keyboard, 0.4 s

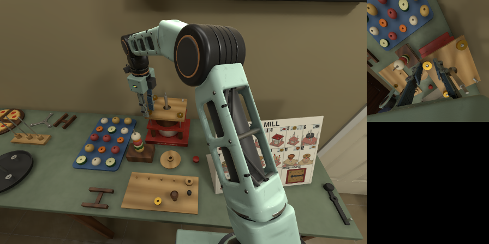R -155 493 553, 0 100 1, 38 -1 93, 36. Base. Head 4 46. Camera 706, 0 72 69, 100 0 0

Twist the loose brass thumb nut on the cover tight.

> a1 s2 q51
